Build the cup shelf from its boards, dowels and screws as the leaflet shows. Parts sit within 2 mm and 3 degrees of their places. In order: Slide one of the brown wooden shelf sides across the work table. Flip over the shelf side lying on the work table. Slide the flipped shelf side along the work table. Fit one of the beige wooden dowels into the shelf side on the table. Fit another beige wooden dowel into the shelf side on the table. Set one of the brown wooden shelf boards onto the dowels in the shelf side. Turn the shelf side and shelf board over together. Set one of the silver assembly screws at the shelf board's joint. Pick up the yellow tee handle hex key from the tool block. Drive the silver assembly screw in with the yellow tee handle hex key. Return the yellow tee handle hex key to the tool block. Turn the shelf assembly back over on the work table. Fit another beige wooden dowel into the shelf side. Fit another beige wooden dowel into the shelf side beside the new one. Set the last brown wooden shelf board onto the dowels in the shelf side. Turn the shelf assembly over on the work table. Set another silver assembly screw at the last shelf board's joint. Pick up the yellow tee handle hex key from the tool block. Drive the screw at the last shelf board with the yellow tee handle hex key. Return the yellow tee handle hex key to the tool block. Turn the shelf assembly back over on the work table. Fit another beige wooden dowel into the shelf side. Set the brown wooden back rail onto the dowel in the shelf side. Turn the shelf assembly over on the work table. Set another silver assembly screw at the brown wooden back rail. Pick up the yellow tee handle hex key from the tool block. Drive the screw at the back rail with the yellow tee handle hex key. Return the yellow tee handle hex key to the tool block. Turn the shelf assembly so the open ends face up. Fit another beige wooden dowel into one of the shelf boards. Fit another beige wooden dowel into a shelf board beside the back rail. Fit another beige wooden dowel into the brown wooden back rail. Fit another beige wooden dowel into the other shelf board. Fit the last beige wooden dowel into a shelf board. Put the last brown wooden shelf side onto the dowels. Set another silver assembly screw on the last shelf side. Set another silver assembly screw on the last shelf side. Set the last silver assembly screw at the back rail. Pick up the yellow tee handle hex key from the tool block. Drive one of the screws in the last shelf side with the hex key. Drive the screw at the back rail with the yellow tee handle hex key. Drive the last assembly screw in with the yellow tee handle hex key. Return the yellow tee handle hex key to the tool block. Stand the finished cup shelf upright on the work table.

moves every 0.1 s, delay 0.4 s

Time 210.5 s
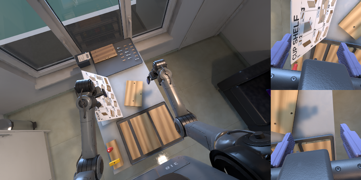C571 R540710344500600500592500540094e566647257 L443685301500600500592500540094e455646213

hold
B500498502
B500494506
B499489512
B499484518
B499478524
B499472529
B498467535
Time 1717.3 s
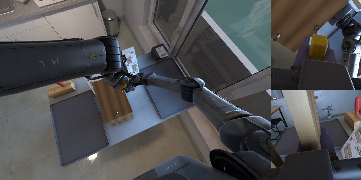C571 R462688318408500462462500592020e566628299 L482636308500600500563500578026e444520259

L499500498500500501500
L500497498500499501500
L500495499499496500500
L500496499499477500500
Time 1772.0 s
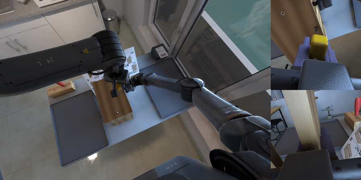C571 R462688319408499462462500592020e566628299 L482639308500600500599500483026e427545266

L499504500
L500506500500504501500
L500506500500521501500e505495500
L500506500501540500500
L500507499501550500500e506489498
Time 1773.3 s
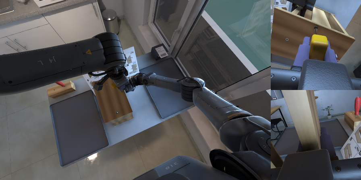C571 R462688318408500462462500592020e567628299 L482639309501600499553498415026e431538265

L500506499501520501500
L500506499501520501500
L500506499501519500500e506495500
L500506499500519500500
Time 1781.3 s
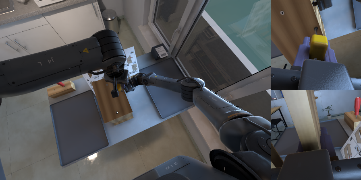C571 R462688319408499462462500592020e567628299 L482639308500600500599500485026e427547266

hold
L500504499
L500505499500503500500
L501505499500521500500
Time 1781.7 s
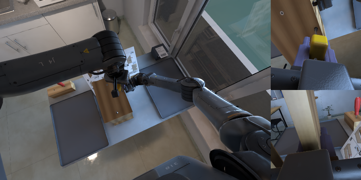C571 R462688319408499462462500592020e567628299 L482640308500600500599500485026e427547266

L501506499500540500500e505492500
L501506499500549500500
L501506499501551500500
L501506499501540500500e505491499
L500506499501527500500
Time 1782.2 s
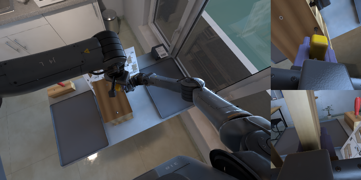C571 R462688319408499462462500592020e567628299 L483640309500600500594500466026e427546266

L500506499501521500500
L500506499500520500500
L500506499500520500500
L500506499501520500500
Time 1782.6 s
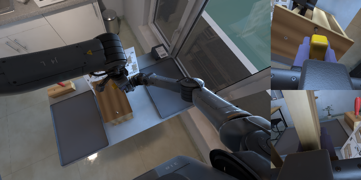C571 R462688319408499462462500592020e566628299 L483640309500600499558499418026e430542266

L500506499501521500500
L500506499501521500500
L501506500501520500500e505495499
L501506500500520500500
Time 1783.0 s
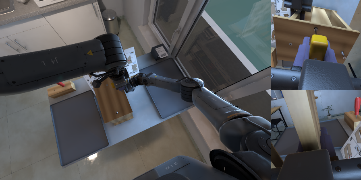C571 R462688319408499462462500592020e566628299 L483640308500600499536499407026e431540265

L501506500501520500500
L501506499501523500500
L501506499501535499500
L501506499501547499500e508489498
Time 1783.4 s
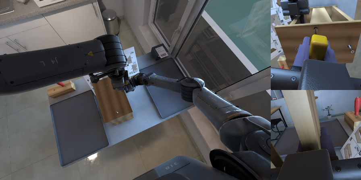C571 R462688319408499462462500592020e567628299 L483640309500600499511499401026e432538265

L501505499501552499500
L501505499501553499500
L501505499501553499500
L502505500501554499500e514487497
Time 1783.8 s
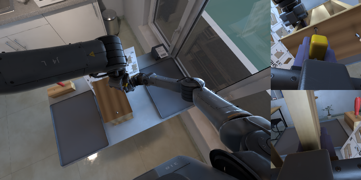C571 R462688319408499462462500592020e567628299 L483640308500600499471499404026e434535264

L502505500501554500500
L501505499501554499500e507495499
L501506499501554499500e501500499
L501506499501554499500e499502500
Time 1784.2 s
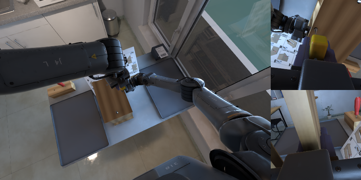C571 R462688319408500462462500592020e566628299 L483640308500600498413499450026e438530263

L501506499501554499500e499502501
L500506499501553498500e498502502
L500506500500553499500e498503502
L501506499500554499500e498505502
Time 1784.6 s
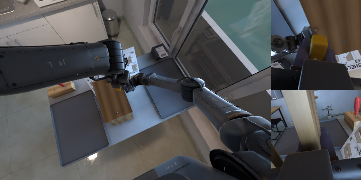C571 R462688319407500462462500593020e567628299 L483640308499600499403499525026e442526262

L501506499501554499500e501502501
L501506499501554499500e500502501
L501506499500554499500e501502501
L501506499500554499500e501503502
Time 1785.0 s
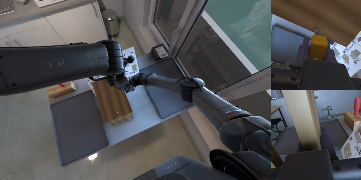C571 R462688319407500462462500593020e566628299 L483641308499600499447500584026e441526262

L501506499500553499500e500503502
L501506499500550499500e501503502
L501506499500533500500
hold
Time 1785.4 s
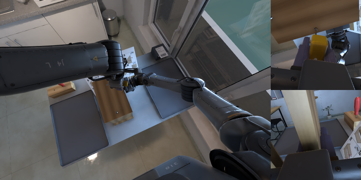C571 R462688319407500462462500593020e567628299 L482640308500600500520500598026e441526262

hold
hold
L501503499500502499500
L501500499500500499500
